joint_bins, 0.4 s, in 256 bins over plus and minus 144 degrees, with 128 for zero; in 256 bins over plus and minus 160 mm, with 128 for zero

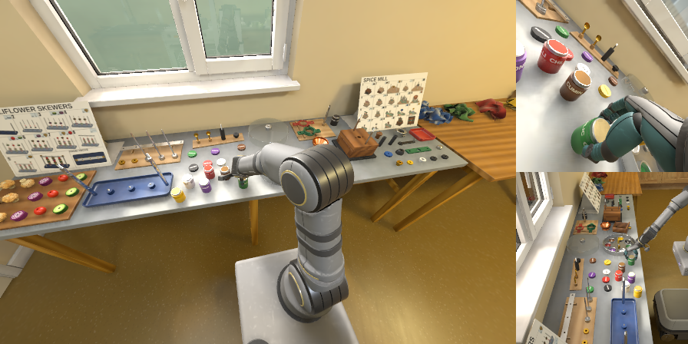R joints -8 17 12 119 -62 23 82, 495 112 45, 0 0 -100, 99 -17 0, 38, tips 13 10 105, 18 60 105, 3 60 105. Torso joints 446. Base. Camera 16 143 635, 64 -13 -75, -20 -98 0

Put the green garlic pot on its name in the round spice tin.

130 126 129 128 132 129 123 72 128 128 128 128 128 128 128 128 128 128 128 128 128
